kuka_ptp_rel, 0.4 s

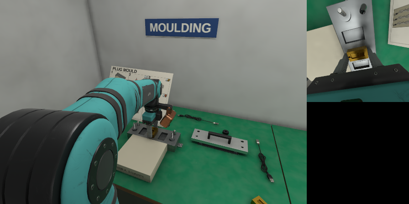R joints 6 -12 122 0 69 104, 516 -47 860, 1 0 -100, 94 -33 1, 56. Base. Camera -141 -118 1382, 87 8 -48, 8 -100 -3

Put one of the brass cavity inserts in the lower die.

PTP_REL {A1 0.08, A2 -0.19, A3 -0.46, A4 0.00, A5 0.65, A6 -0.08}
GRIP(45.7)
